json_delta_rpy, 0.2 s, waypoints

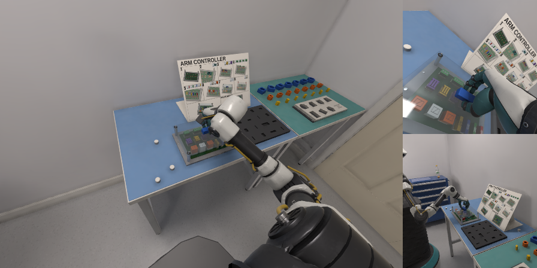R 492 -401 86, 5 -6 -100, 98 -21 6, 25, tips 16 24 124, 27 63 126, 6 64 125, -10 42 56, -22 42 51. Base. Head -36 40. Camera 134 -54 574, 52 -45 -73, -58 -81 9

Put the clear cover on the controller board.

{"arm": {"position": {"x": 0.0, "y": -0.3, "z": -0.2}, "grip": 0.39, "thumb": {"thumb_x": 0.0, "thumb_y": -4.0, "thumb_z": 0.0}, "index": {"index_x": -2.0, "index_y": 9.0, "index_z": 0.0}, "middle": {"middle_x": 0.1, "middle_y": 7.7, "middle_z": 0.0}, "ring": {"ring_x": 0.0, "ring_y": 0.0, "ring_z": 5.0}, "little": {"little_x": 0.0, "little_y": -1.0, "little_z": 3.0}}, "base": {"forward": 0.2, "left": 0.1, "turn_left": 0.0}}
